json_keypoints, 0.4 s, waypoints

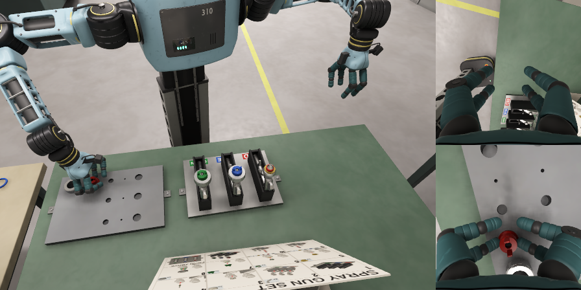R 281 -411 3, 13 28 -95, 91 -42 0, 19, tips 19 -16 109, 19 19 109, -19 20 109, -19 -20 109. L 380 399 216, 9 -1 -100, 99 -9 9, 49, tips 19 33 131, 19 -33 131, -19 -33 131, -19 33 131. Base. Camera 830 -237 715, -59 26 -77, 40 92 1
{"right": {"points": [265.3, -444.5, 117.6, 263.1, -402.7, 3.5, 298.1, -419.0, 3.4], "thumb": [18.5, -16.0, 108.8], "index": [18.6, 18.7, 108.8], "middle": [-18.6, 19.9, 109.4], "ring": [-18.6, -20.0, 109.2]}, "left": {"points": [369.9, 400.9, 335.6, 414.8, 396.2, 219.1, 346.1, 402.5, 213.0], "thumb": [18.5, 32.8, 130.8], "index": [18.6, -32.7, 130.9], "middle": [-18.6, -32.6, 130.8], "ring": [-18.6, 32.7, 131.2]}, "base": [0.0, 0.0, 0.000]}

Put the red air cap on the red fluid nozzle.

{"right": {"points": [265.4, -445.0, 127.1, 268.0, -405.4, 13.0, 293.5, -417.3, 12.9], "thumb": [18.5, -11.0, 105.8], "index": [18.6, 11.7, 104.8], "middle": [-18.6, 9.9, 104.4], "ring": [-18.6, -10.0, 104.2]}, "left": {"points": [369.7, 400.9, 335.7, 414.7, 396.1, 219.3, 345.9, 402.4, 213.1], "thumb": [18.5, 33.4, 130.9], "index": [18.6, -33.7, 131.0], "middle": [-18.6, -33.4, 130.8], "ring": [-18.6, 32.8, 131.2]}}
